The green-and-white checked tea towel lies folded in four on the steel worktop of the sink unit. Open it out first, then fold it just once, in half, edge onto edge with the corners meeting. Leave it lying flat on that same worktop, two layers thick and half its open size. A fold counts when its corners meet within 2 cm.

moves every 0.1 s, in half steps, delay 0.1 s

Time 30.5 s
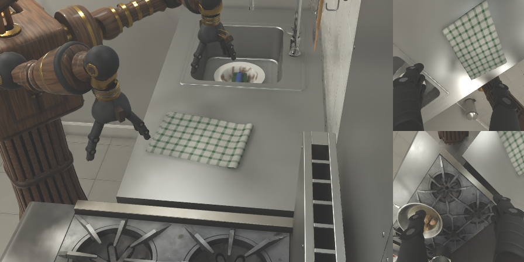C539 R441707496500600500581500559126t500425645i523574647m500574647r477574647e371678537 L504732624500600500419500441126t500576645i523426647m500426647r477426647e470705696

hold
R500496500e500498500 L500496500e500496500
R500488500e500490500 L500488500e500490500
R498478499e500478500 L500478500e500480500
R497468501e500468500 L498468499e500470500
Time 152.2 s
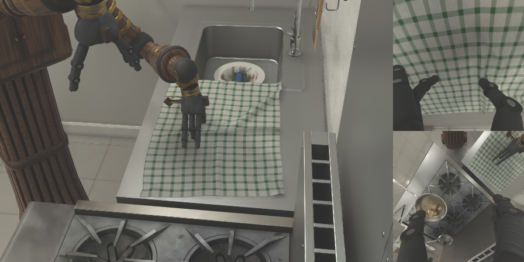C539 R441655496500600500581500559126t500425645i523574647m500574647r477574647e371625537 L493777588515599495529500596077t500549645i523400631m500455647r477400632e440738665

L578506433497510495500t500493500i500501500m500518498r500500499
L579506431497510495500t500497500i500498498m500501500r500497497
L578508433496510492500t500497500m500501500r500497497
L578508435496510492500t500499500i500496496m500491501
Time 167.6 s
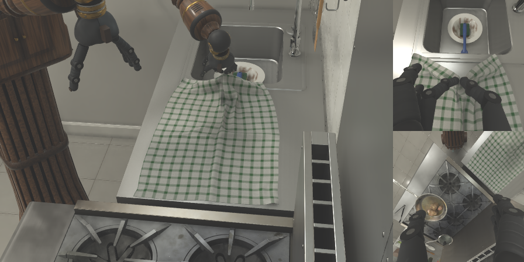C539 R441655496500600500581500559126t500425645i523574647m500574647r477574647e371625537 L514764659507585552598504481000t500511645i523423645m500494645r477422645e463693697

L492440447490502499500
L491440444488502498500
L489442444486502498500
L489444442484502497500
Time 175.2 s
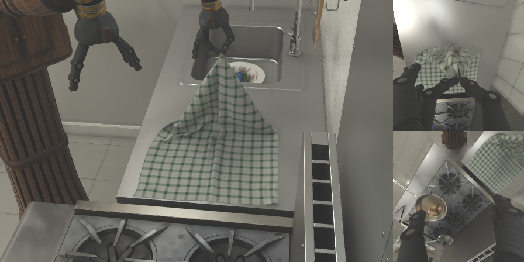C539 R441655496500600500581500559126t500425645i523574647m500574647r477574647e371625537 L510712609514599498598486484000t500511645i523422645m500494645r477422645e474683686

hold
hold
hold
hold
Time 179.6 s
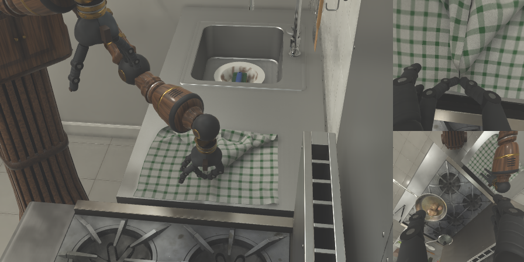C539 R441655496500600500581500559126t500425645i523574647m500574647r477574647e371625537 L496783539499598520599503489000t500511644i523422645m500494645r477422645e443716593

L495522488506508494500
hold
L500500500t500483491i500501500m500524486
L499500502t500488495m500516492r500501501
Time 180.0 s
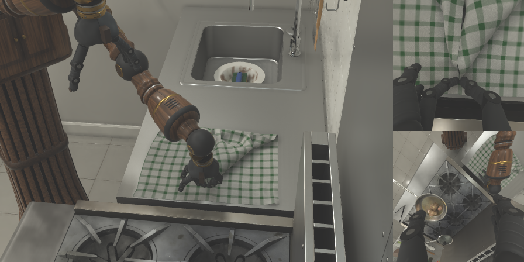C539 R441655496500600500581500559126t500425645i523574647m500574647r477574647e371625537 L495788536504597526599500484000t500511644i523422645m500494645r477422645e443709587

Lt500491496m500512494
hold
hold
Lm500513494
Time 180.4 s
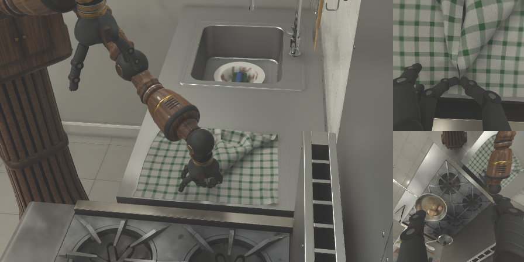C539 R441655496500600500581500559126t500425645i523574647m500574647r477574647e371625537 L495788536504597526599500484000t500511645i523423645m500494646r477423646e442709587

Lr500500499
Li500499500
hold
Lr500499500
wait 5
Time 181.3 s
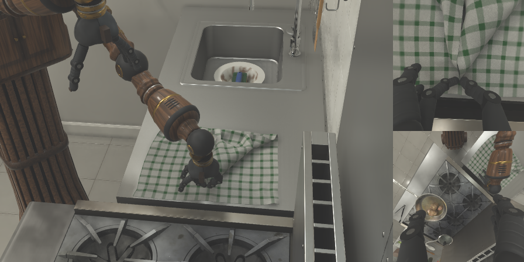C539 R441655496500600500581500559126t500425645i523574647m500574647r477574647e371625537 L495789536504597526599500484000t500511645i523422645m500494646r477423645e442709587

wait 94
L499498496t500492497i500499499m500511495r500498499
L497498489t500499499i500491495m500502498r500490495
L497498484t500509500i500481489m500490500r500483490
L498498487t500513500i500482489m500484501r500484491
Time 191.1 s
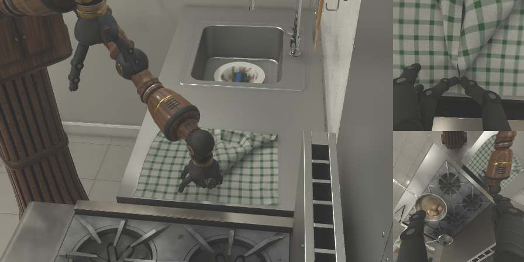C539 R441655496500600500581500559126t500425645i523574647m500574647r477574647e371625537 L495788535504597526599500484000t500511645i523420644m500493646r477420644e443706585

L501492492499500497500t500514501i500487491m500484502r500487491e499496496
L501488498497498497500t500509500i500490492m500490501r500489491e484556524
Re500502500 L499484504494498498500t500504500r500495495e479570533
L498482506494500498500r500497498
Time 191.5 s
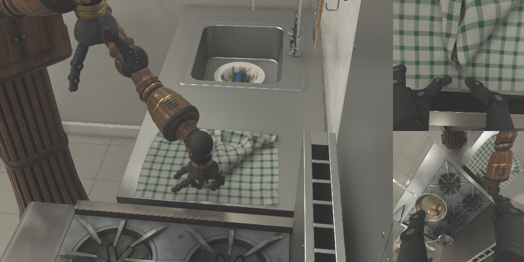C539 R441655496500600500581500559126t500425645i523574647m500574647r477574647e371626537 L495787533505597525599498485027t500523645i523402632m500478647r477403634e443706584

L499482504494500498500
L499484504496498499500r500496497
L499484502496498499500r500496496
L501476511495498496500
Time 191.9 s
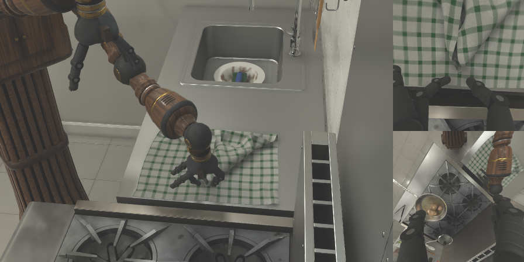C539 R441655496500600500581500559126t500425645i523574647m500574647r477574647e371626537 L495783534506598520599497485029t500524645i523397629m500477647r477401632e440714589

L500466525492496493500r500497497
L500462538490494491500r500498498
L503466558491492489500
L503472575493490489500
